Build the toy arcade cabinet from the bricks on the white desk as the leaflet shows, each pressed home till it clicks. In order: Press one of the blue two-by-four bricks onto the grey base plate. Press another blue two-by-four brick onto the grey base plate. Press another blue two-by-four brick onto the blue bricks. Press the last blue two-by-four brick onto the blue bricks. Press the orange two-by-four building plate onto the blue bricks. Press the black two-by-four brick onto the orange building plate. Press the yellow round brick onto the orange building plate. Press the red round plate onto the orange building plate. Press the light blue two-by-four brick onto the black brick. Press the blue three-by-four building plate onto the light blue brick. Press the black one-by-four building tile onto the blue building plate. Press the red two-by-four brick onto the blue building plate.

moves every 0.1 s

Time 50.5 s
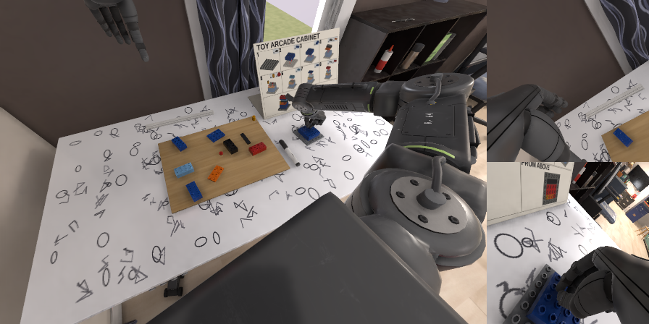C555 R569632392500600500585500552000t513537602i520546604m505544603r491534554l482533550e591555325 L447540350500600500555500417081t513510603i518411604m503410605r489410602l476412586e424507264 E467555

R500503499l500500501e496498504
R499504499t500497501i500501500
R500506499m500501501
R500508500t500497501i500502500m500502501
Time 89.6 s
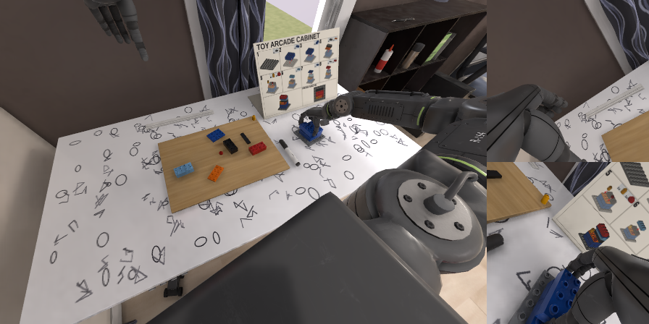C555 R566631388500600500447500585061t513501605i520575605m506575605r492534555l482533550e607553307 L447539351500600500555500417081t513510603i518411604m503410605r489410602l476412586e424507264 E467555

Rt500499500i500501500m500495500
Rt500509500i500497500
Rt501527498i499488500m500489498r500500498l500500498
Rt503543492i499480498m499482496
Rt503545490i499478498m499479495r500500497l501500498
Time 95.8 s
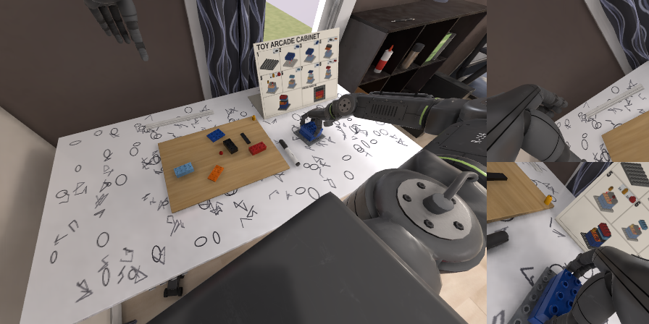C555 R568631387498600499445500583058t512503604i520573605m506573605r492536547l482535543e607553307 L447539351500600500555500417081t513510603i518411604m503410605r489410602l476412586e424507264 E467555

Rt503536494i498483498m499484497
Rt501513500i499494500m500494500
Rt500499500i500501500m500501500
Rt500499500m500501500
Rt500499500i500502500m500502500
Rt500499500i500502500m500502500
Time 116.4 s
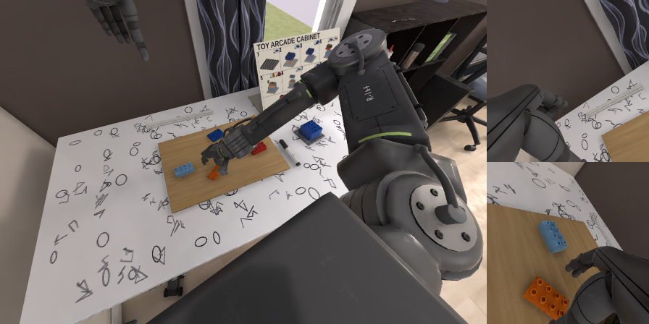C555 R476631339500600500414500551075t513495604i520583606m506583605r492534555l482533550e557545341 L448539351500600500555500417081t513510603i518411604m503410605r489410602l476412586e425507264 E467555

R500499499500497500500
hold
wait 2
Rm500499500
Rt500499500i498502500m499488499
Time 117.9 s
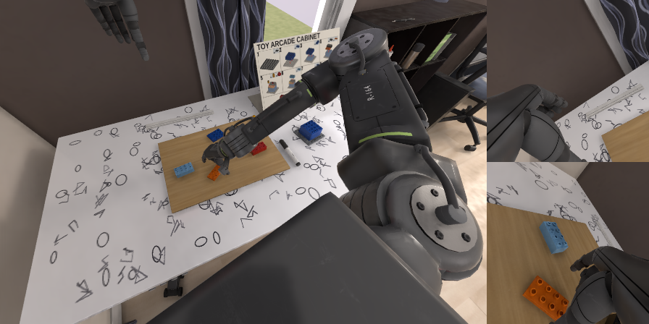C555 R476631339500600500413500550060t512489603i513589604m505536563r492534555l482533550e558544341 L448539351500600500555500417081t513510603i518411604m503410605r489410602l476412586e425507264 E467555

R499502498t500508501i500485493
R499503497t500511497i500484488e502511500
R499503498t500512491i500489488
R499504497t500512487i500497494e503511500
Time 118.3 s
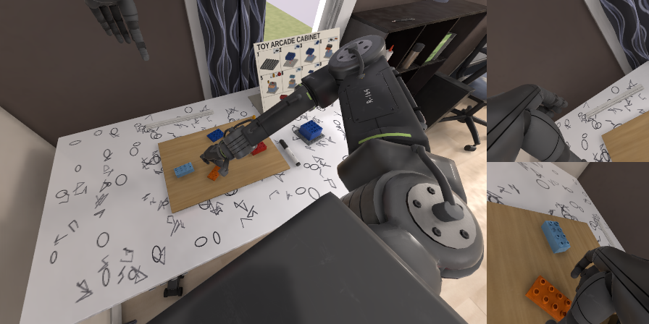C555 R476632339500600500413500550036t513504599i513569592m505536563r492534555l482533550e559547341 L448539351500600500555500417081t513510603i518411604m503410605r489410602l476412586e425507264 E467555

R500504497t500509490i500500499e503511500
R500504497t500506501i501493498m500500498l500500499
R500503498t500498501i500498499m500500499l501500500e503510499
Rt500502497i500498499
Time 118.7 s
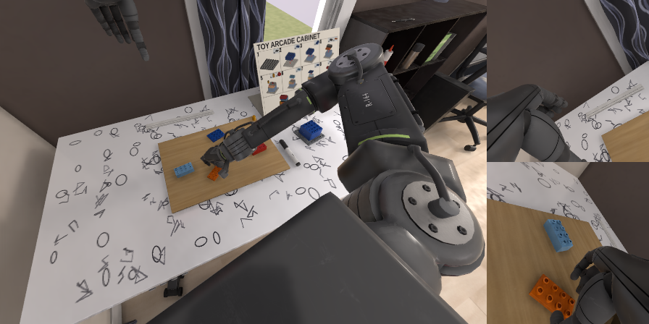C555 R476633338500600500413500550029t513510595i513566591m505536562r492534555l482533550e560550341 L448539351500600500555500417081t513510603i518411604m503410605r489410602l476412586e425507264 E467555

R499501499t500512494i501492498m501500499r500500499l500500499
Rt500498499i500501501m500500501r500500501l500500501
Rt500499499i500502501m500500501r500500501l500500501
Rt500495500i499506501
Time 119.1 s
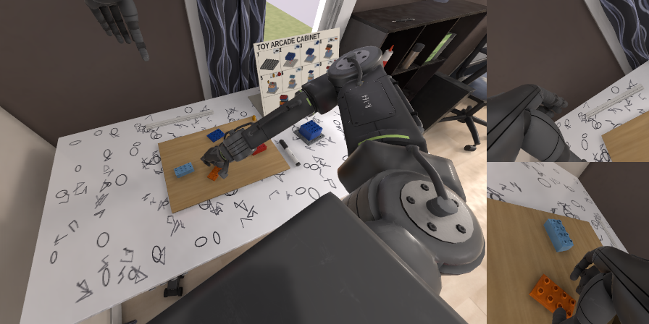C555 R476634338500600500413500550026t513512591i513565591m505536562r492534556l482533550e560551341 L448539351500600500555500417081t513510603i518411604m503410605r489410602l476412586e425507264 E467555

Rt500499499
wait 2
R500502498
R500505498
R500508498
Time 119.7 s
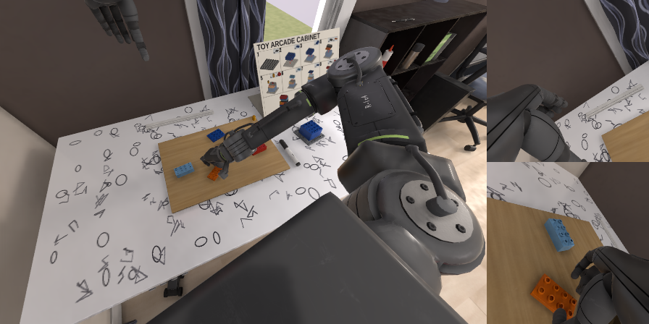C555 R476634338500600500413500550028t513512591i513567591m505536563r492534556l482533551e560552341 L448539351500600500555500417081t513510603i518411604m503410605r489410602l476412586e425507264 E467555

R500510499
R500510499
R500509499
R500509498
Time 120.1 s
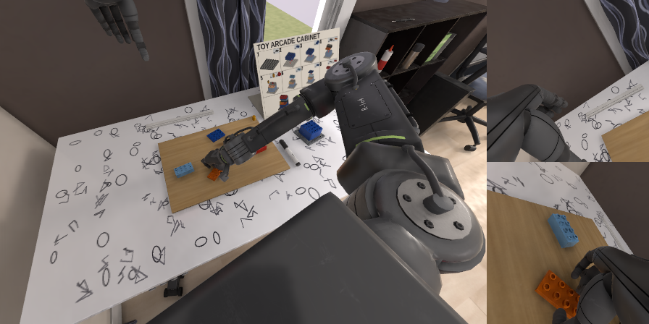C555 R476638338500600500413500550028t513512591i513567591m505536563r492534556l482533551e559554341 L448539351500600500555500417081t513510603i518411604m503410605r489410602l476412586e425507264 E467555

R500508498
R500506498
R500504498
hold
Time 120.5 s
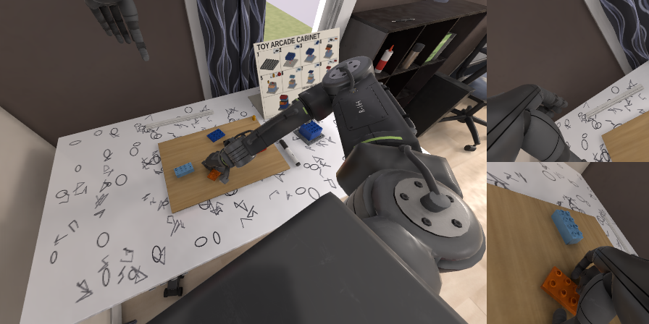C555 R476640338500600500413500550028t513512590i513567591m505536563r492534556l482533551e559556341 L448539351500600500555500417081t513510603i518411604m503410605r489410602l476412586e425507264 E467555

R500501499
hold
hold
Rt501505500i501495500
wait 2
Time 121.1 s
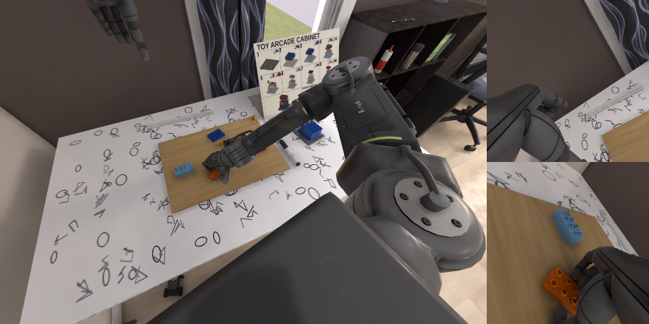C555 R476640338500600500413500550023t513514590i514564591m505536563r492534556l482533551e559556341 L448539351500600500555500417081t513510603i518411604m503410605r489410602l476412586e425507264 E467555

Ri500495500
hold
Rt500501500i500496501
Rt500502500i500496501
Rt500503500i500496500
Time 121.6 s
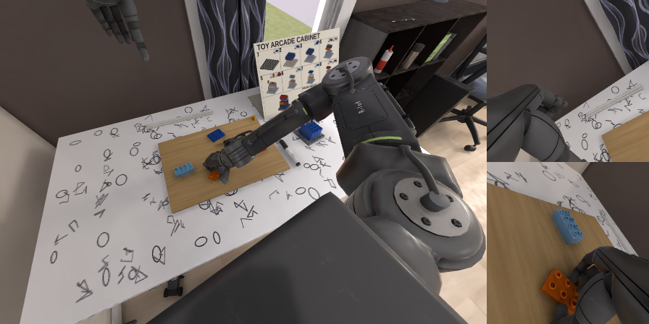C555 R476640338499600500413499550018t514517591i514559591m505536563r492534556l482533550e559556341 L448539351500600500555500417081t513510603i518411604m503410605r489410602l476412586e425507264 E467555

Rt500501500i500499500l500500499
Rt500503499i500497499m500500498r500500498l500500498
R500499500m500500497
R500496500t501504499i501495499r500500497l501500498
R500493500m500500497l501500498
R500490500t500503499r500500498
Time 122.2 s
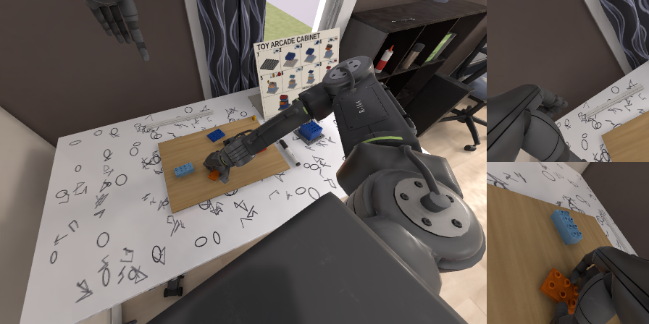C555 R476640338500600500413500550016t514519590i514558591m505536559r492534553l483533548e559556341 L448539351500600500555500417081t513510603i518411604m503410605r489410602l476412586e425507264 E467555

R500489499m500500497r500500498l500500498
R499491499
Rm500500497r500500498l500500498
hold
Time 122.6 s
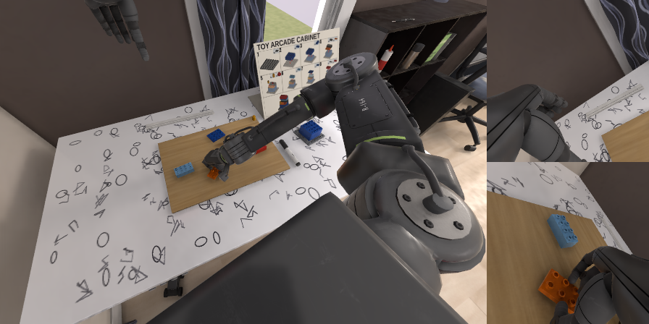C555 R476637338500600500413500550016t514519591i514559592m505537556r492533551l482533546e560554341 L448539351500600500555500417081t513510603i518411604m503410605r489410602l476412586e425507264 E467555

R500499499
hold
Rm500501499r500501499l500501499
hold
hold
hold
Rr500501499l500501500
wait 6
R500497499
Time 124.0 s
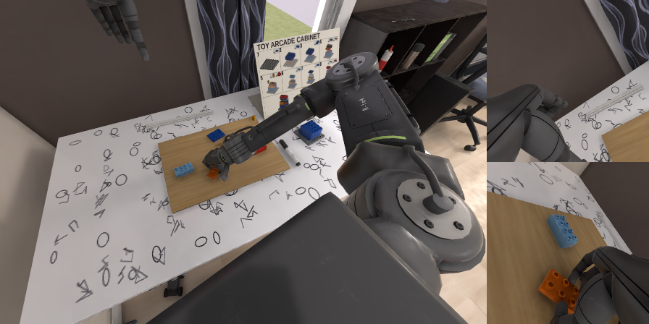C555 R476637338500600500413500550017t514519591i514559592m505538554r492535548l482535544e560554341 L448539351500600500555500417081t513510603i518411604m503410605r489410602l476412586e425507264 E467555

R500493498
R500487499
R501482499
R508479502
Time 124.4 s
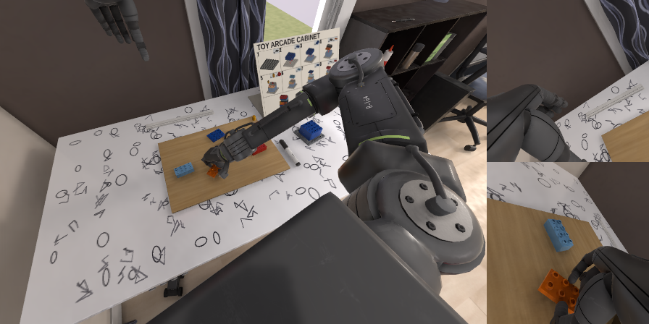C555 R476633338500600500413500550017t514519591i514559592m505538554r492535548l482535544e561552341 L448539351500600500555500417081t513510603i518411604m503410605r489410602l476412586e425507264 E467555

R516479506e524491493
R528482513500502500500
R536486518500504501500
R542491521500506501500e548503479
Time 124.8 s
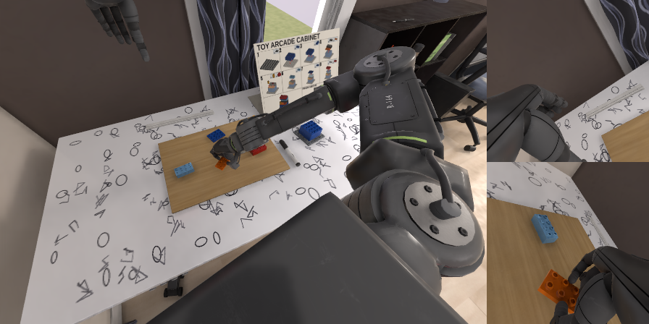C555 R485627343499600500415499552017t514519591i514559592m505538554r492535548l482535544e571550337 L448540351500600500555500417081t513510603i518411604m503410605r489410602l476412586e425507264 E467555

R545495521500507501500
R546496521500508501500
R547495521500508502500
R548494522500509502500
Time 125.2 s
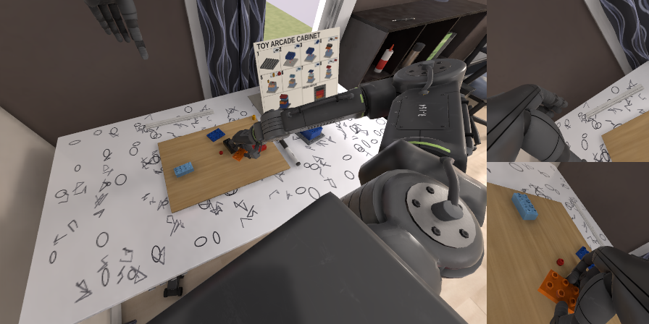C555 R500625351497600500419497559016t514519591i514559592m505538554r492535548l482535544e587550329 L448539351500600500555500417081t513510603i518411604m503410605r489410602l476412586e425507264 E467555

R549495522500509502500
R549496522500510502500
R548498522500510502500
R548498521500510502500
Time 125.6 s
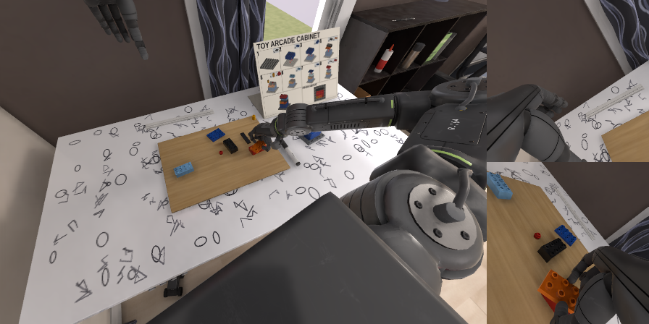C555 R516624359494600500427495568016t514519591i514559592m505538554r492535548l482535544e599552317 L447539351500600500555500417081t513510603i518411604m503410605r489410602l476412586e425507264 E467555

R548499521500510502500e522502471
R548498521500510502500
R548497522500510502500
R549496521501510502500
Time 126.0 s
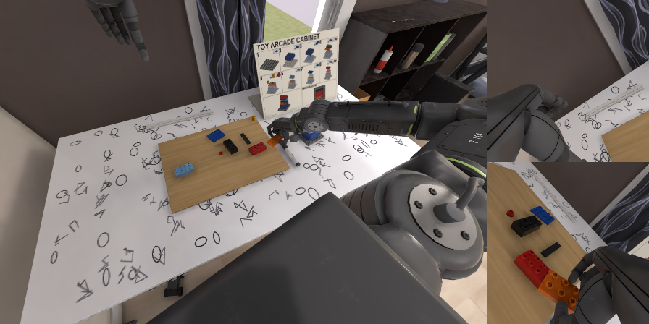C555 R532625366491600501435494576016t514519591i514559592m505538554r492535548l482535544e607554308 L447540351500600500555500417081t513510603i518411604m503410605r489410602l476412586e425507264 E467555

R549496521501509502500
R549496521501508502500
R549496522500507501500
R548496521500506501500
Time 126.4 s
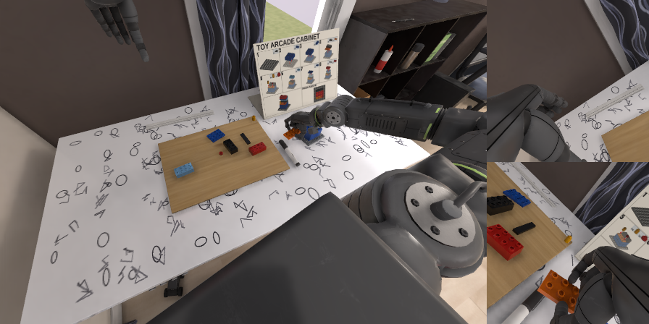C555 R549624374489599502442492581016t514519590i514559592m505538554r492535548l482535544e611555301 L447540351500600500555500417081t513510603i518411604m503410605r489410602l476412586e424507264 E467555

R546495522
R544496521
R542497520
R538498517
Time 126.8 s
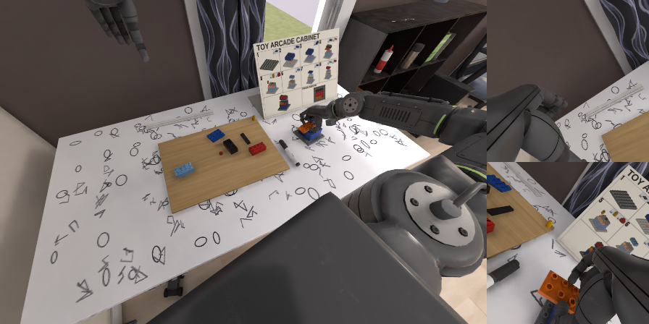C555 R563623381488599502444492583014t514520590i515556591m505538554r492535548l482535544e612554299 L447540351500600500555500417081t513510603i518411604m503410605r489410602l476412586e424507264 E467555

R533500515t500504499i500495499
R526504512t500504500i500497500
R521508509t500500501i500500501m500499509r500499507l500498506
R513511505t500503501i500497501
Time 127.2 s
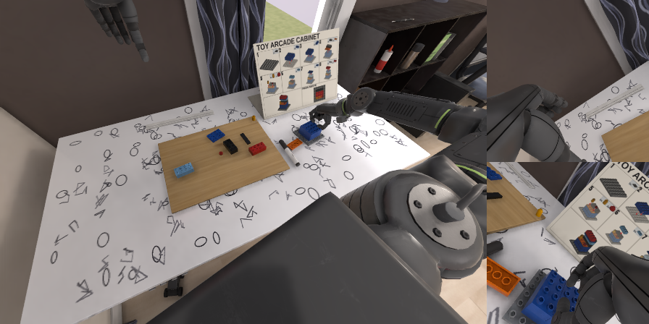C555 R572625386488599502444492583009t514523590i515553591m505536559r492534552l482533547e611555300 L447540351500600500555500417081t513510603i518411604m503410605r489410602l476412586e424507264 E467555

R506512502t500503501i500496501
R502511500t500504500
R500509499t501504500i501495500
Ri501495500
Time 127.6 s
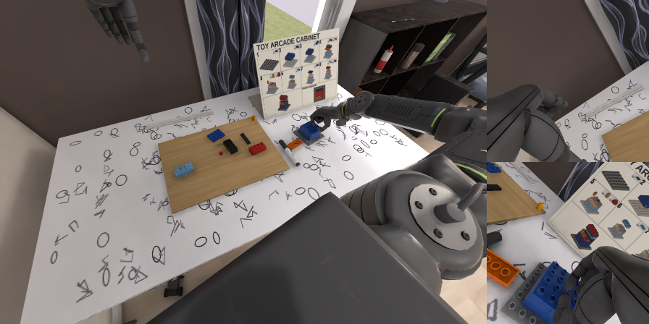C555 R573628386489599502444492583002t514528591i516548592m505536563r492534555l482533550e610555302 L447540351500600500555500417081t513510603i518411604m503410605r489410602l476412586e424507264 E467555

Rt500502500i500495500
Rt500503500i500495500
Rt500504500
Rt500504500
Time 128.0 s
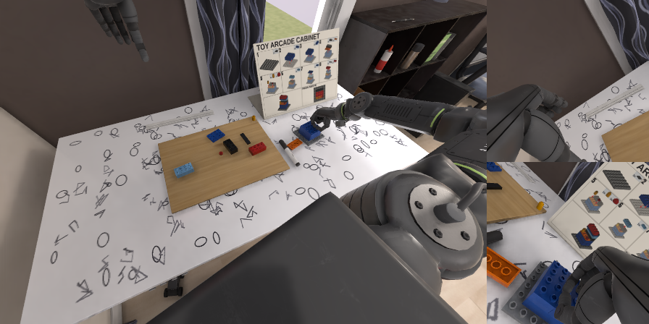C555 R573629386489599502444492583000t515531591i516543592m505536563r492534555l482533550e610555302 L447540351500600500555500417081t513510603i518411604m503410605r489410602l476412586e424507264 E467555

Rt500505499i500499499
R499497499t500505499
R499493499500500499500t500501499i500498499
R497489498t501504498i501495497m500500498r500500499l501500499
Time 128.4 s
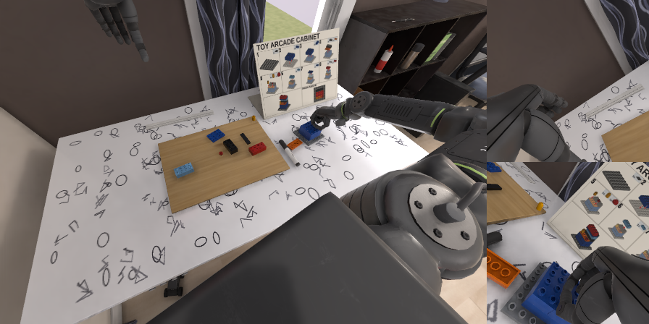C555 R573628386489599502444492583000t514533591i516543592m505536563r492534555l482533550e610555302 L447540351500600500555500417081t513510603i518411604m503410605r489410602l476412586e424507264 E467555

R494484496500500498500t501507495i502491494m500500497r500500497l501500498e503501495
R486485491500499497500t501510494i502490493
R476490484499498496500m500500497r500500498l501500498
R468497479499497495500r500500498l500500498
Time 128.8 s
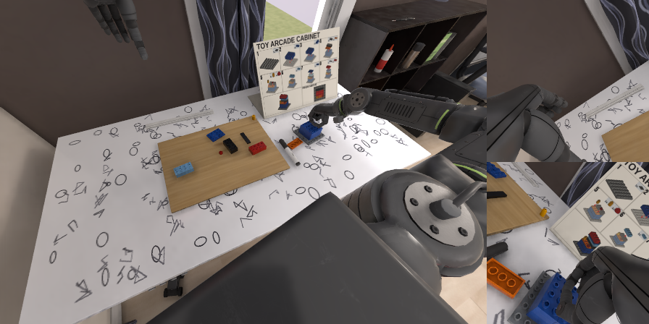C555 R568623383493600502443495582000t514534590i517542591m505537559r492534552l483533547e611554300 L447539351500600500555500417081t513510603i518411604m503410605r489410602l476412586e425507264 E467555

R463501477499496494500m500500497r500500498l500500498
R464502478499496495500m500500497r500500498l500500498
R468502481499497496500r500500498l500501498
R475502484499498497500m500500498r500500498
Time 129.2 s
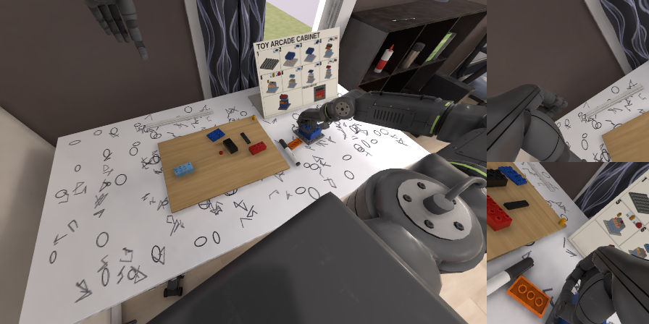C555 R557624377499600500440499580000t514534590i517541591m505537556r492534550l482533545e611553300 L447539351500600500555500417081t513510603i518411604m503410605r489410602l476412586e425507264 E467555

R481502487m500500498r500500498l500501498
R488501491r500501498
Rm500501498l500501499
hold
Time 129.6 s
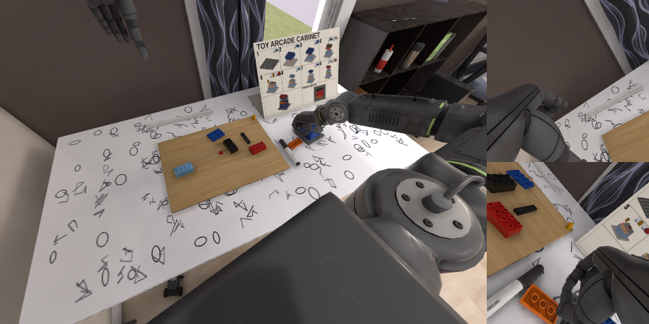C555 R553625374500600500439500580000t514534590i517541591m505537553r492535548l482534543e611552301 L447539351500600500555500417081t513510603i518411604m503410605r489410602l476412586e425507264 E467555

Rr499501499
hold
Rr499501499
Ri501493496
Rt501506499i500496501m500499503r500501500
Rt501495509i498513512m499498518r500500501
Rt498474515i500533516m499513542r500499503l500500501
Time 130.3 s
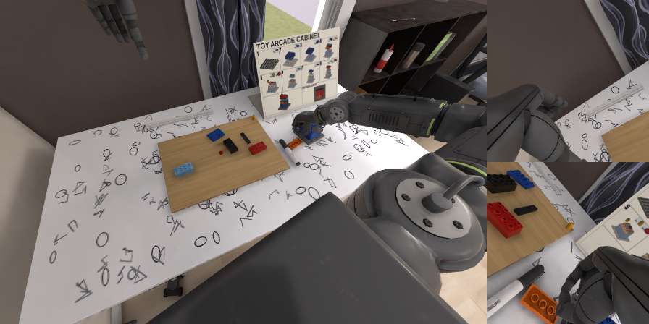C555 R553625374500600500439500579000t515531596i515549601m505534565r491536548l482535543e611552301 L447539351500600500555500417081t513510603i518411604m503410605r489410602l476412586e425507264 E467555

Rt498459511i503539510m499540547r500498506l500499502
Rt499464503i503530500m501553531r501497505l501498505
Rt500480498i504517497m501540510r500499505l500499503
Rt500492498m501519500r500501503
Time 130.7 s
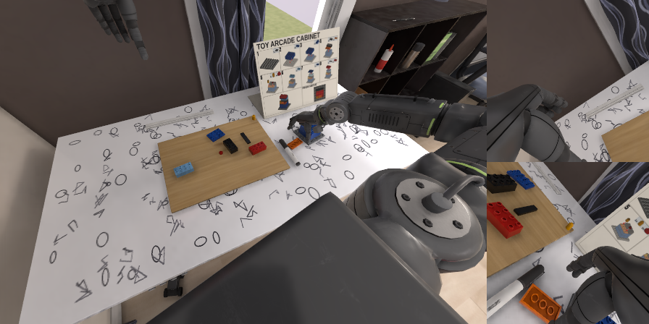C555 R553625374500600500439500579081t513492604i519587605m505586606r492533554l482533547e611552301 L447539351500600500555500417081t513510603i518411604m503410605r489410602l476412586e425507264 E467555

Rr500500501l500500501
Rr500500501
Rt500505501i500497501m500499500l501500503
R499500499t500511501i500489501m500493500
R499502498t500514501i500485501m500488500
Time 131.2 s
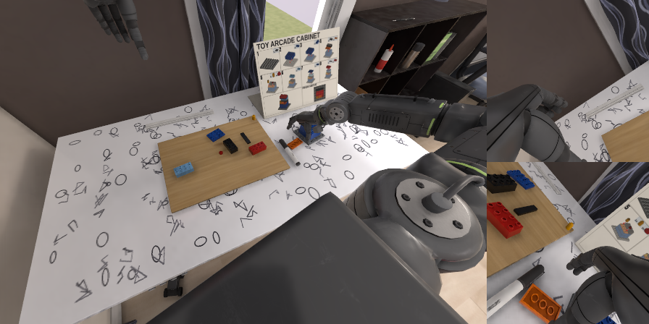C555 R553625374500600500439500579077t513496605i520584605m505587605r492534555l482533550e611552301 L447539351500600500555500417081t513510603i518411604m503410605r489410602l476412586e425507264 E467555

R499506499t500512500i500488500m500488500
R500509499t500510500i500490500m500488500
R500512499t500505500i500495500m500490500
R500514498t500504500i500496500m500495500
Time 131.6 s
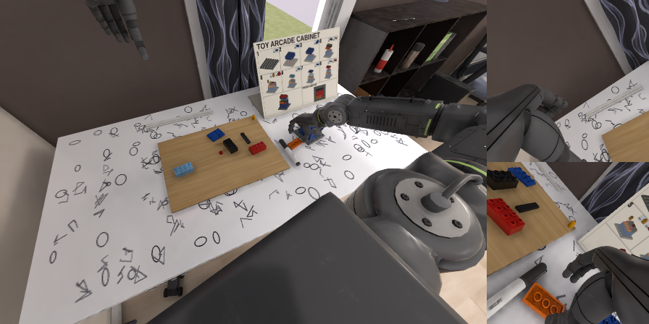C555 R553628374500600500439500579049t513509605i520570605m505571605r492534556l482533550e610553303 L447539351500600500555500417081t513510603i518411604m503410605r489410602l476412586e425507264 E467555

R500516498i500499500m501500500
R501516499t500508500i500497500m500498500r500500499l500500499
R500516499t500499500i500499500m500499500r500501500l500499500
R500516499t500506499i500496499m500495499r500500499l500500499
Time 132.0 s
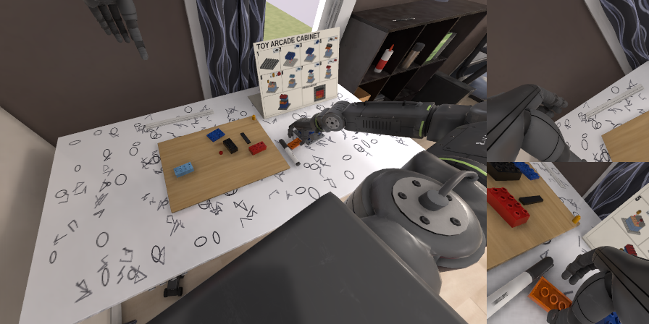C555 R553633374500600500439500579042t513514605i520567605m505569605r492534555l482533550e609553305 L447539351500600500555500417081t513510603i518411604m503410605r489410602l476412586e425507264 E467555

R499513499t500497500i500501500m500499500r500500501l500500501
R499509500i500501500
R499505499
hold
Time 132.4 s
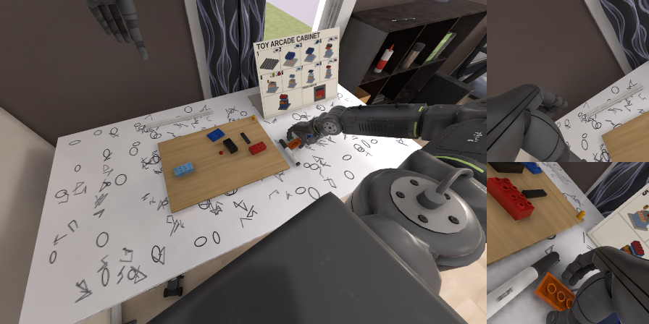C555 R553637374500600500439500579043t513511605i520567605m505568605r492534556l482533551e607553307 L447539351500600500555500417081t513510603i518411604m503410605r489410602l476412586e425507264 E467555

Rl500500499
hold
hold
R499501499
R499503500
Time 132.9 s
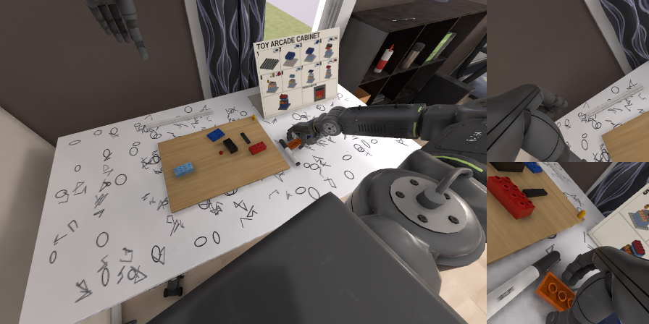C555 R553638374500600500439500579044t513511605i520567605m505568605r492534556l482533550e607553307 L447539351500600500555500417081t513510603i518411604m503410605r489410602l476412586e425507264 E467555

hold
R500502500
hold
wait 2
Rt499505500i500495500m500495500
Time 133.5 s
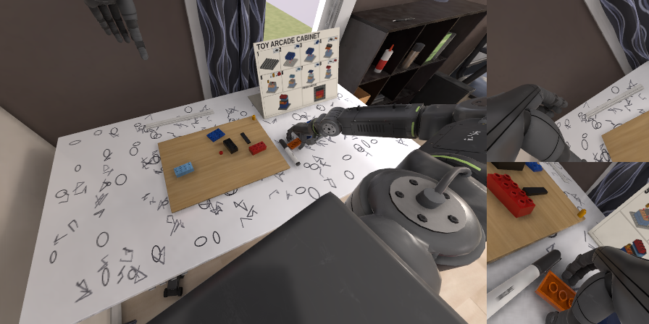C555 R553639375500600500439500579044t513511605i520567605m505567605r492534556l482533550e607553308 L447539351500600500555500417081t513510603i518411604m503410605r489410602l476412586e425507264 E467555

hold
Ri500495500m500495500
Rt500505500i500495500m500495500
Ri500495500m500495500
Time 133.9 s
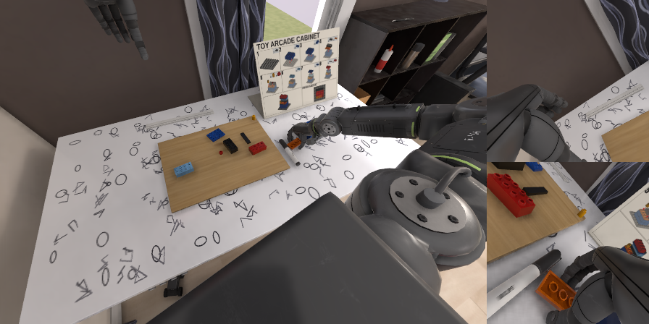C555 R553639374500600500439500580036t513512605i520560605m505561605r492534556l482533550e607553308 L447539351500600500555500417081t513510603i518411604m503410605r489410602l476412586e425507264 E467555

Rt500505499i500495500m500495500
Rt500506499i500495500m500495500
Rt500506500i500495500m500495500
Rt500501500i500499500m500499500
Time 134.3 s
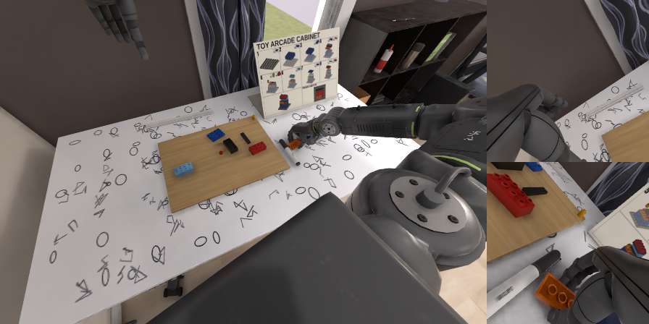C555 R553639375500600500439500579029t513514605i520556606m505556605r492534556l482533550e607553308 L447539351500600500555500417081t513510603i518411604m503410605r489410602l476412586e425507264 E467555

R500501498t500510499i500497499m500497499r500500499
Rt501518496i499493498m500493497r500500497l500500498
Rt502524494i499490497m499490496l501500498
Rr500500497l501500498
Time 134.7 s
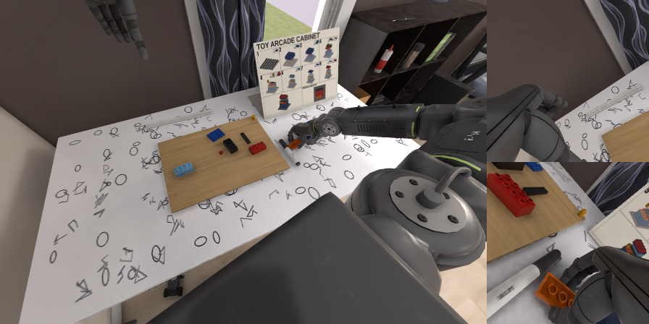C555 R553639374500600500439500579027t513516604i520555605m505556605r492534553l482533548e607553308 L447539351500600500555500417081t513510603i518411604m503410605r489410602l476412586e425507264 E467555

Rt502524494i498488497m499489496l501500498
Rr500500498
R500500499r500500498l500500498
hold
R501498499t502524493i499489496r500500498l500500498
R501496499
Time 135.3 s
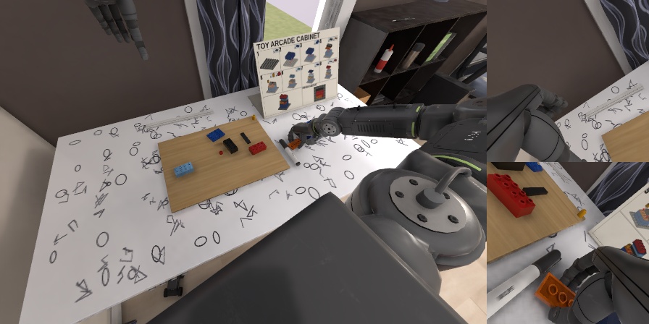C555 R553639374500600500439500579026t513516605i519555605m505555605r492534550l482533545e607553308 L447539351500600500555500417081t513510603i518411604m503410605r489410602l476412586e425507264 E467555

R501493499r500501498l500501498
R500491498
R500490498
R501491499
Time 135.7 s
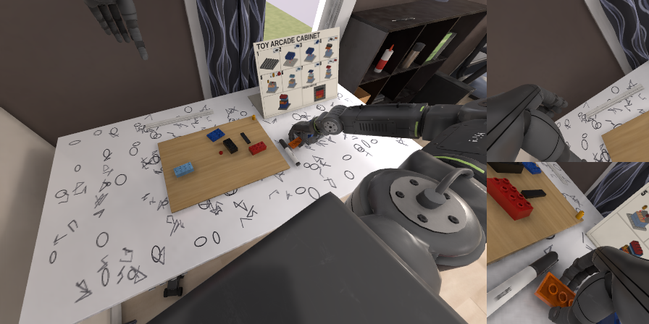C555 R554636374500600500439500579026t513517604i520555605m505556605r492534548l482534543e608553306 L447539351500600500555500417081t513510603i518411604m503410605r489410602l476412586e425507264 E467555

Rr500501499l500501500
hold
hold
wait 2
Li501500500r500507501l500501501
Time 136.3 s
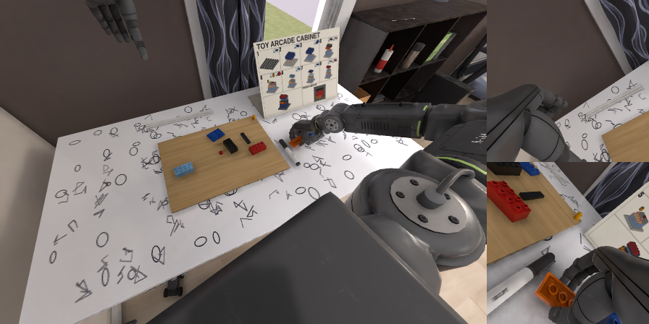C555 R554635374500600500439500579026t513517604i520555605m505556605r492535548l482535543e608553306 L447539351500600500555500417081t513510603i518411604m503410605r489410602l476412586e425507264 E467555

Lm501500500r500532497l501517506
Li502500500m502500500r501553476l505544499
Lr502545460l506552476
Lr501521460l504533460
